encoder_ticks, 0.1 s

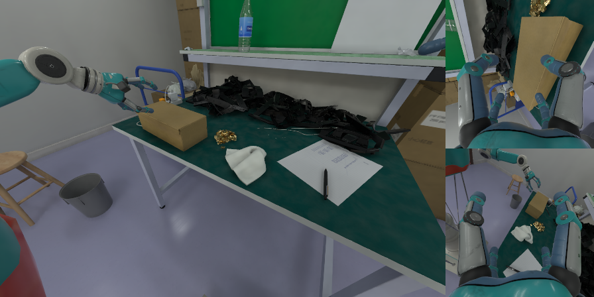R joints 45 24 -11 93 102 -90 64, 444 -68 373, -22 91 -35, 93 9 -35, 126, tips 0 -73 123, 72 0 123, 0 72 123, -72 0 123. L joints -17 46 21 113 58 -45 45, 430 533 200, 86 -6 -51, -36 -77 -52, 89, tips 0 51 123, 51 0 123, 0 -51 123, -51 0 123. Torso joints 505. Camera 150 47 354, 68 44 -59, 54 -84 0
2564,2319,1924,3111,3211,1022,2776,126,0,-73,123,72,0,123,0,72,123,-72,0,123,1860,2571,2288,3330,2704,1533,2557,89,0,51,123,51,0,123,0,-51,123,-51,0,123,505

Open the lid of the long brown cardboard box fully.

2564,2318,1924,3111,3211,1022,2776,126,0,-73,123,72,0,123,0,72,123,-72,0,123,1864,2572,2229,3256,2721,1583,2456,89,0,51,123,51,0,123,0,-51,123,-51,0,123,505
